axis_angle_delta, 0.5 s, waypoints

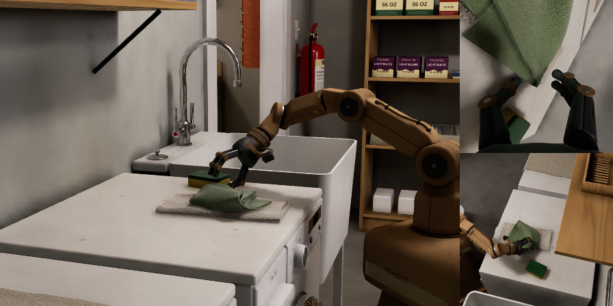R 410 -352 48, 78 11 -61, 59 17 79, 46, tips 0 -31 122, 10 29 123, -10 29 123. Camera 1028 967 415, -43 -88 -20, -90 44 -1

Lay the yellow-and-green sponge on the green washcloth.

position: -2.4 -0.6 2.2; gripper: 4.6; thumb: 0.0 -0.1 0.1; index: 0.0 0.0 0.0; middle: 0.0 0.1 0.0
